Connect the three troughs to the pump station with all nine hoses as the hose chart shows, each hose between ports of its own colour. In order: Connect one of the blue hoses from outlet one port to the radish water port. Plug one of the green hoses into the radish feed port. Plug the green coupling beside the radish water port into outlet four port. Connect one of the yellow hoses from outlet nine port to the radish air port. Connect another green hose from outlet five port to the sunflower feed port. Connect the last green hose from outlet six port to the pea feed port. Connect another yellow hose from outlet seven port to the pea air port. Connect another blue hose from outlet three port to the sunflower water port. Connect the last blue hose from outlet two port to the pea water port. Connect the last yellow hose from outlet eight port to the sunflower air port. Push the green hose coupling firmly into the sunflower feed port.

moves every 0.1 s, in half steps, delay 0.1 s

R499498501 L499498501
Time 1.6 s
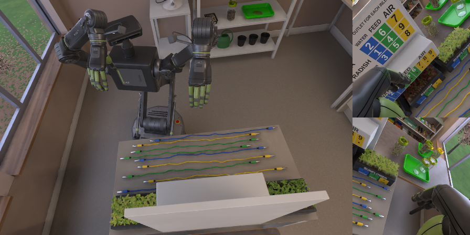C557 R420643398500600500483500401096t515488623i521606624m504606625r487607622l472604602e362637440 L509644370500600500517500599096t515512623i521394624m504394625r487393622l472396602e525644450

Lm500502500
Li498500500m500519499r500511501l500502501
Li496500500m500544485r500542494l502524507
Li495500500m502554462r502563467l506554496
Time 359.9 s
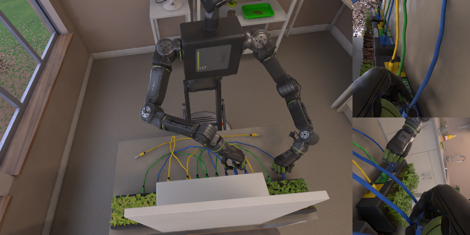C557 R546707316507582443600496506000t517536606i519558607m506544574r490540566l479539560e458686379 L610752323504577436600499506000t518465607i519445609m507457574r490460566l478461559e633711426

Rt500503500 Lt502483489i504518488m500500497r500500497l501500497
Lt503477484i504522482
Rt501503498i501496499m500500499 L499496501t503477485i504521483m500500497r500500497l501500497
Rt502512492i502487493m500500497r500500498l500501498 Lm500500497r500500497
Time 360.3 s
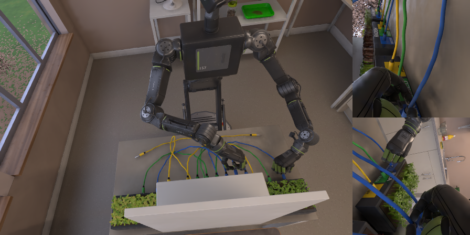C557 R546707316507581442600496507000t517539606i519559607m506544574r490540566l479539560e458686379 L610753323504577436600499506000t518463605i520447607m507457571r490460564l479461557e633711426

Rt503520485i504480486r500500497l501500497 Lm500500497r500500497l501499498
Rt503518487i504482488m500500497r500500497l501501497 Lm500500497r500500497l500500498
Rt502514491i503486492m500500497r500500497l501501497 Li505521484m500500497l500500498
Rt501511493i502489494m500500497r500500497 Lm500500497r500499497l500500498
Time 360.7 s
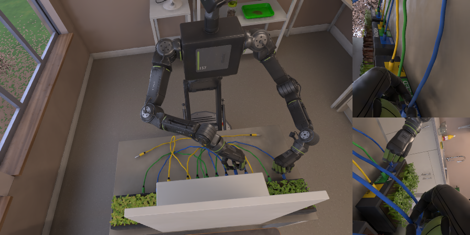C557 R546707316507581442600496507000t518539606i518558607m506544571r490540563l479539557e458686379 L610752323504577436600499506000t518463605i519447607m507457567r490460560l479460554e633711426

R497496500m500500497r500500497l500500498 L497496500m500500497l500499498
R497496494m500500497r500500497l500500498 L499496496m500499498
R496496487t502512492i503488493m500500497l500500498 L499496490r499499499l500499499
R495498480500500500500t502515491i503486492m500500497r500501498l500501498 L499496482m500499499r499499499l500499499
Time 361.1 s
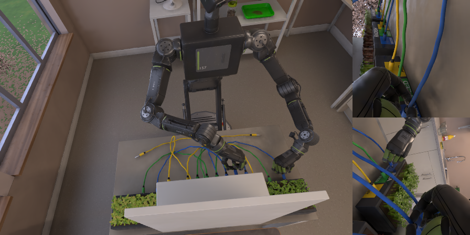C557 R546707315507582443600496507000t517539606i518558607m506544567r490540559l479540554e458686379 L610752322504577436600499506000t518463605i519447607m507456564r490459557l479460552e633711426

R495498474t502516489i501484490m500500497l500501498 L499496476
R497498470t501518489i499484490m500501498r500501498 L501494472i505521485r500499499l500499499
R497496465t503520487i503481488r499501499l500501499 L501494469
R494496464t503521485i504479486m500501499r499501499 L501494469r500499499
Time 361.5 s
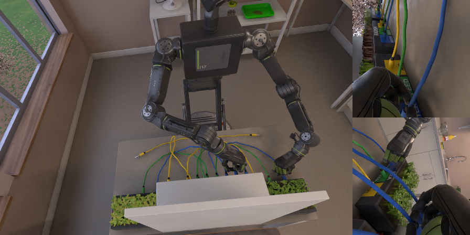C557 R546707313508582443600496507000t518540605i519557606m506544563r490541557l478541552e460685378 L610753320504577436600499506000t518463604i519447606m507455563r490458556l478459551e631710422

R492496469r500502499 L501494472
R492494472t503521486 L501492475
hold
Lt502479488
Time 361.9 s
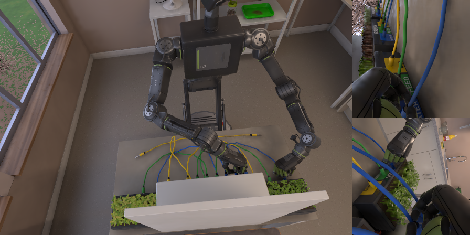C557 R547707311507582443600496507000t518540604i519556606m506545563r490543556l478542551e462685378 L610753319504577436600499506000t519462603i519447605m507455563r490457556l478458550e630709420

hold
R492494474i504480487r499500500 L501492477i504520487
R492496488t501514492i502486492m500499503r499499502l500499501 L500494492t501485493i503513492m500500502r500501502l500501501
R493496504t500500499i500499498m500498507r500499503l501497503 L498496504t500499501i500499499m499501506r500502507l501501503
R493488513t499489502i498508501m500499506r500498508l501498507 L498490513t499508504i498489502m499503509r500502506l501502507
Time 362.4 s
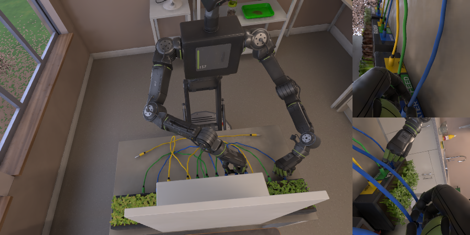C557 R546707312508582443600496507000t518540604i520556606m506544564r490542557l478541552e461685378 L610753319504576436600499506000t518463604i519446606m507455564r490458557l478459551e630710421

R494478520t499487502i498510501m500499508r500499505 L497478520t499509504i498487502m500502506l501501505
R492460530t499486503i498509502m500500506l500500504 L495460530t499510503i498488502m500501504r500500502
R485448539500502500500t499488502i499503501r500500502 L495446538501498499500t499504500i499496501r500500502l500500502
R469442546503508500500t500497500l500500502 L498436535507492502500t500501499m500499503r500500502
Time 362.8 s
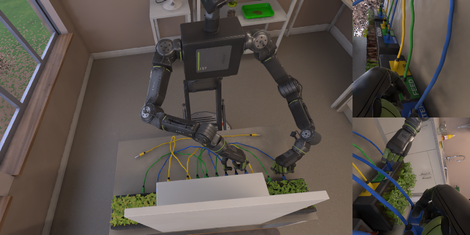C557 R545702315507582443600496506013t517527607i517567608m506543574r490541563l479539558e458684378 L610747323505577436600499507012t517473608i517432608m506458572r490459563l479460557e634710426

R449448548508514500500t500502500i500499500r500500502 L496432531511486503500i500502500r500500502l500500502
R428456549513522502500 L497432525517480503500m500499501r500500502
R415464550514526503500t500502500r500499501 L498438527521476505500
R411476551514530500500 L506446536520470506500l500501501
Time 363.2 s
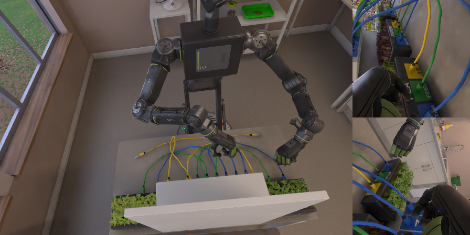C557 R533692326499585447600497493013t517527607i517566608m506543574r490541565l478539560e449681380 L610734330510583445598500519012t517473607i517434608m506457574r490459565l478460559e640706430

R411488551516532499500 L516458546517468506500
R414500549514534498500 L524470552515468507500
R418510545513534496500 L530478557514466509500
R423518540514534495500 L534484559514464509500
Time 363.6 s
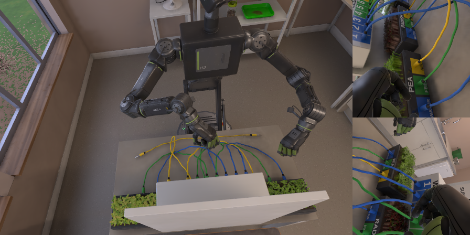C557 R514690337489590457595497470012t517527607i517566608m506543574r490540566l478539560e435679387 L614726340517589459591502541012t517472607i517434608m506457574r490459566l478461560e646702435

R423522538514536495500 L537490562512466510500
R424526536513536493500 L538494563511466509500
R427526536511534495500 L539496565511464509500e520484564
R430530536511534495500 L541498566511464509500e514486564
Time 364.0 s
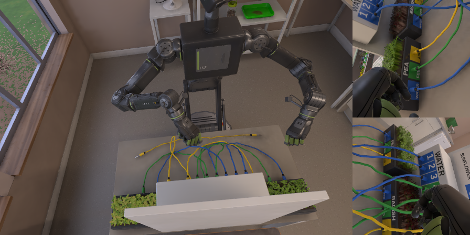C557 R497696345484594470584496446012t517527607i517566608m506543574r490540566l478539560e422680398 L623724354520594471577503564012t517472607i517434608m506457574r490459566l478461560e652698449

R433534534510534493500 L539502565511466509500e510488565
R435538534510534493500 L538504563510466507500e500494564
R440544532510534493500 L535506563510464507500e490506562
R447550531509532495500 L530512560508462506500
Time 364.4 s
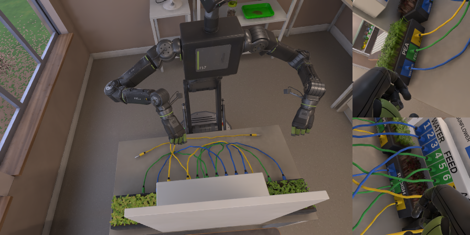C557 R483704353483597482567498426012t517527607i517566608m506543574r490540566l478539560e411679412 L631725368519597483557503582012t517472607i517434608m506457574r490459566l478461560e654696463

R454558533506530494500 L525518556507462504500
R464568532504528496500 L518522551506464503500
R475580529503526497500 L510530548504464504500
R489590527501522499500 L502540542503466503500
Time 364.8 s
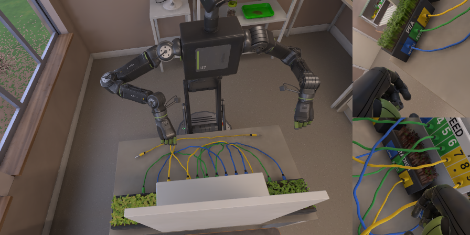C557 R474718359484598490549499413012t517527607i517566608m506543574r490540566l478539560e405676424 L636729380518598493532501595012t517472607i517434608m506457574r490459566l478461560e649700476

R497592525500518500500 L496544540501468499500
R499584525497514500500 L495546532501476499500
R499570525497510500500 L495544530500484500500
R499552523500506500500 L498538524500490500500
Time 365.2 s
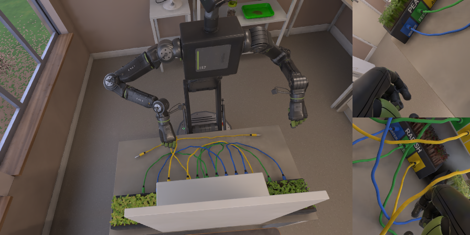C557 R473737365484598491537498407012t517527607i517566608m506543574r490540566l478539560e405682429 L636739388518598497511501599012t517472607i517434608m506457574r490459566l478461560e639707485

R500538517 L498530518
R500520508 L498518510
L500506503
hold
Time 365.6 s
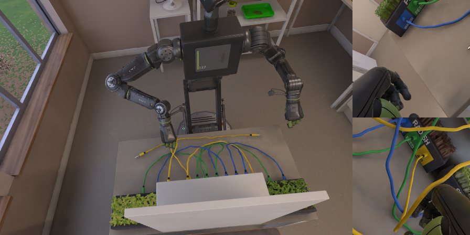C557 R473744368483598492535498406012t517527607i517566608m506543574r490540566l478539560e406686432 L635744392519598498508501600012t517472607i517434608m506457574r490459566l478461560e634709490

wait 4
R501500499 L501500499
hold
hold
R500498500
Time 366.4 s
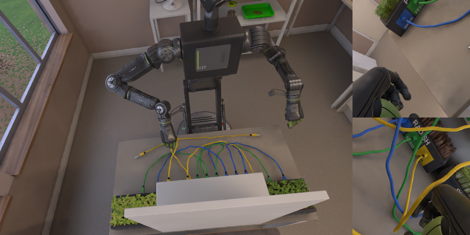C557 R473744368483598492535498406012t517527607i517566608m506543574r490540566l478539560e406686432 L636745392519598498508501600012t517472607i517434608m506457574r490459566l478461560e634709490

hold
B500497500
B501487500
B503474500
B504461500
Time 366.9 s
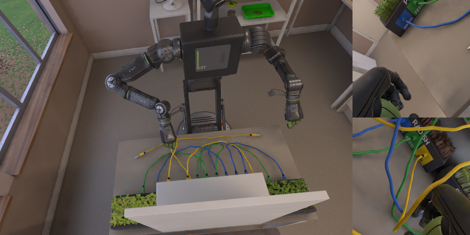C557 R472744367483598492535499406012t517527607i517566608m506543574r490540566l478539560e404686431 L635745391518598498508501600012t517472607i517434608m506457574r490459566l478461560e632709490

B505451500
B505446500
B505444499
B505447499
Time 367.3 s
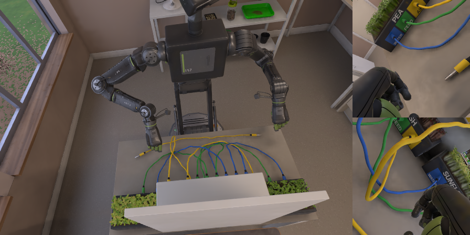C557 R451744364483598492535499406012t517527607i517566608m506543574r490540566l478539560e384685428 L613744388519598498508501600012t517472607i517434608m506457574r490459566l478461560e612709486

B505454500
B504464500
B503476500
B501489500
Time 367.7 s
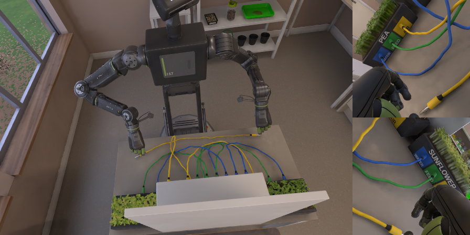C557 R430744360484598492535498406012t517527607i517566608m506543574r490540566l478539560e364686425 L593744384519598498509501600012t517472607i517434608m506457574r490459566l478461560e592709483

hold
hold
hold
hold
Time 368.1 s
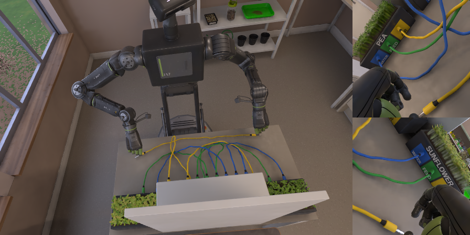C557 R429744360483598492535498406012t517527607i517566608m506543574r490540566l478539560e362686424 L592745384519598498508501600012t517472607i517434608m506457574r490459566l478461560e590709483

hold
hold
hold
hold
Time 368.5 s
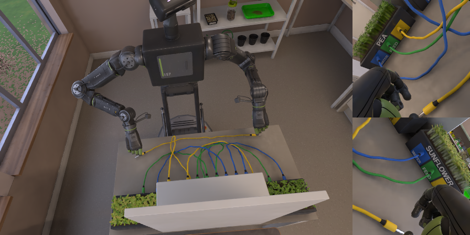C557 R428744360483598492535498406012t517527607i517566608m506543574r490540566l478539560e362686425 L591745384519598498509501600012t517472607i517434608m506457574r490459566l478461560e589709483

R507516502496492498500 L500518497497500500500
R513536502493486498500 L496538493493498501500
R513548502493484498500 L493548493492498500500
R513548502493486498500 L493548493492498500500
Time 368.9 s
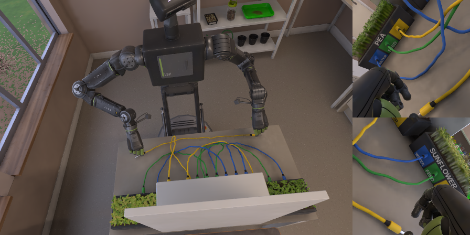C557 R430748360484598489540496408012t517527607i517566608m506543574r490540566l478539560e362687426 L591749383518598496508503600012t517472607i517434608m506457574r490459566l478461560e587711483

R507544502496492498500 L496544496
R501536501 L499538499
R500526500 L500528500
R501518501 L501518501
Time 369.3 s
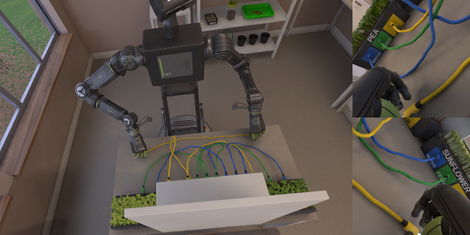C557 R431758360486598485546493411012t517527607i517566608m506543574r490540566l478539560e364691427 L590758382518598492507507600012t517472607i517434608m506457574r490459566l478461560e582714484

R500508500 L501508501
R500504500
hold
Rt501500501
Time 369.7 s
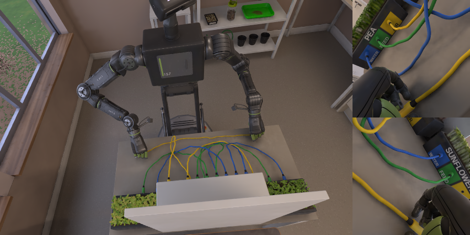C557 R432760360486598485546493411012t516528606i517566608m506543574r490540566l478539560e364693428 L590760382519598492507507600011t517472606i517434608m506457574r490459566l478461560e581714484

Rt501503501i501495500 Lt500496501i501505500
R500498497 L500500500
R500496497t501504501i501495500 L501496499i500505500
R500496497t501503500i501495500 L501496499t500497500i500505500
Ri500495500 L501496499t500498500i500505500
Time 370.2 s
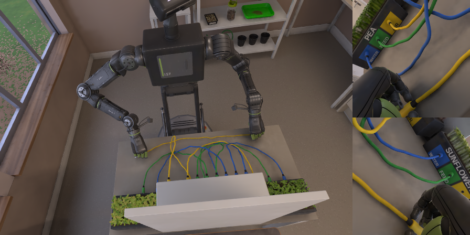C557 R432759360486598485546493411006t517531607i518561608m506543574r490540566l478539560e364692428 L590760382518598492507507600005t517468607i518439608m506457574r490459566l478461560e582714484

Rt500502500i500495500 Lt500498500i501506500
Rt500501499i500497498l501500499 Lt501499498i501504497l501500499
Rt501509495i502491494m500500497r500501498l501500498 Lt501491494i502509493m500500497r500500498l501499498
R500496500t502515491i503486490r500500497l501500497 L500498500t502484491i503514490r500500497l501500497
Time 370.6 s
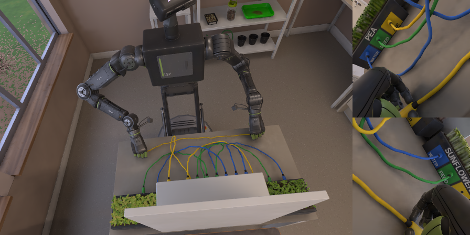C557 R432759360486598485546493411003t518532607i518557608m506543574r490540566l479539560e364692428 L590760382518598492507507600003t518468606i519443608m506457574r490460566l479461559e582714484

R500486500t502516491i503485490m500500497r500500497 L500488500t502484491i503515490m500500497r500500497l501500497
R501476501500500503500t502517491i503483489m500500497r500500497l500500497 L499476501501500499500t502483491i504517490m500500497r500500497
R503466503501500507500m500500497r500500497 L496466501504500493500m500500497r500500497l501500497
R506462503501500510500m500500497r500500497l500500498 L494464500506498489500m500500497r500500497
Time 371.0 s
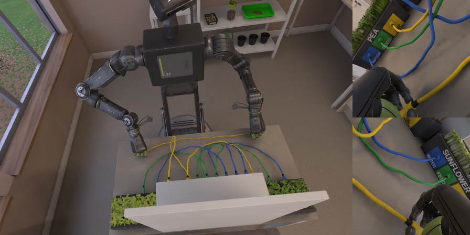C557 R432756360485598485546493411001t518535605i519557608m506544570r490540562l479539556e364691427 L590756382519598493507506600001t518465605i518443608m506457570r490460562l479461556e582714484

R504474502501500507500m500500497r500501497l501501498 L496476498i504517489m500500497r500500497l500500498
hold
Rm500500497r500501498l500501498 Lm500500497r500499497l500499498
hold
R500494500500500503500 L500494503501502499500
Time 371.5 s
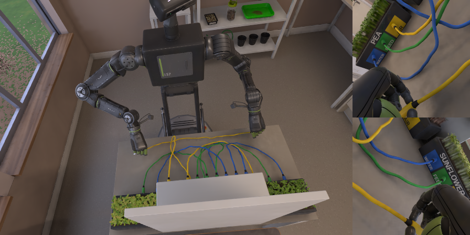C557 R432752361481597486546496411001t518535605i519557608m506544566r490541558l479541553e364691426 L589752382524597495506503600000t518465605i518443608m506457566r490460558l479461553e583714483

R501474510501496504500m500501498r500501498l500501498 L497474511503506497500m500499498r499499499l500499499
R504450524505492509500 L495450521503508494500
R505434534511490514500 L492434527506512489500
R506434538518488519500i503482488r499502500 L492432527509516486500m500499500r500498499l500499499
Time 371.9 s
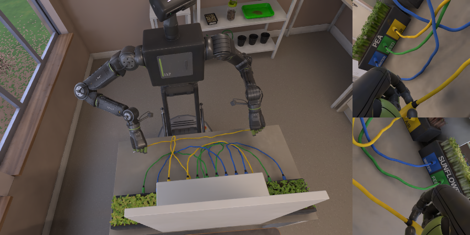C557 R432746363478597487549499413001t518535605i519557608m506544563r490542556l478542551e363689425 L589747384526597496510502599001t518465605i518443608m506456563r490458557l479459551e586711484

R506448533525488520500 L492446518510516488500
R508464526529488522500 L494462508512516489500
R508470523528486521500 L494466497512518489500
R509466521526484519500 L493460487510520488500
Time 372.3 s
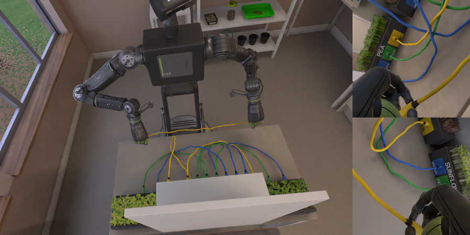C557 R433735371464593499555520419001t518535605i519557608m506545563r490543556l478542551e365688417 L587735389535594499522493597001t518465605i518443608m506455563r490457556l478458550e594705483

R510458510519478515500 L488448478507528490500
R510450496510474507500 L484436471507534493500
R506448483501472501500 L475428468506536494500
R505450476496470496500 L466426467502536496500
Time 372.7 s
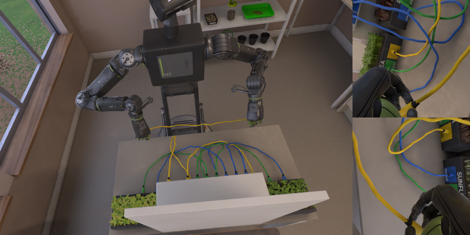C557 R435726374454589504564536432001t518535605i519557608m506545563r490543556l478542551e370689408 L585725384541591497540485590001t518465605i518443608m506455563r490457556l478458550e605697472

R499456473492470491500 L449430463500538497500
R492464474490470490500 L436438462500536497500
R491476479492478491500 L443454469499528499500e539406433
R492488483493486493500 L454470478499520501500e525412454
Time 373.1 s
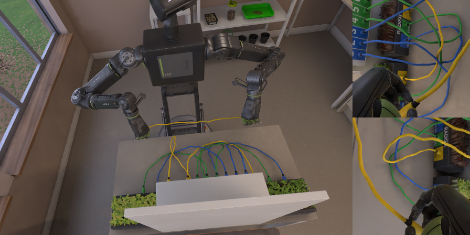C557 R435717367459590489579530447001t518535605i519557608m506545563r490543556l478542551e366683408 L575710376542590486563482576001t518465605i518443608m506455563r490457556l478458550e617681455

R495492486494488494500 L464480485500514503500e510452461
R493492487493488496500 L466482485499512501500e495514457
R493492484493486496500 L457482480497514503500
R489492471492482491500 L437476469499522501500
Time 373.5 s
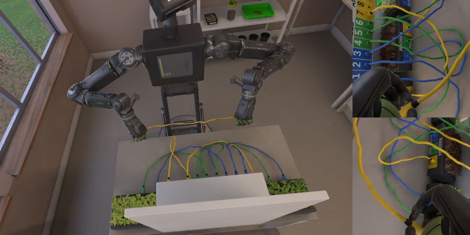C557 R434715363464591481585524454001t518535605i519557608m506545563r490543556l478542551e363679412 L567705371540589481571482568001t518465605i518443608m506455563r490457556l478458550e619671445

R486494459490478490500 L418470460497528500500
R481498451489476488500 L406468454496530498500
R480500450488478487500 L406470451496530498500
R479502454486478488500 L406474451496528498500
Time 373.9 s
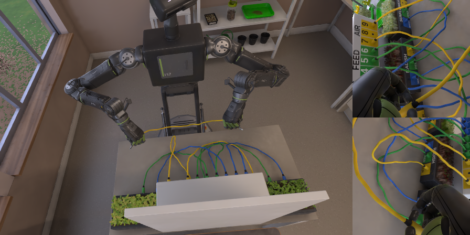C557 R432714354474592470593516467001t518535605i519557608m506545563r490543556l478542551e360675417 L550699363536589472583484553001t518465605i518443608m506455563r490457556l478458550e609686422

R480504456488478490500 L405476452497526497500
R480508456490478490500 L406478454497526497500
R481510454492478491500 L405480455500526497500
R481516457493480493500 L405484455500524497500
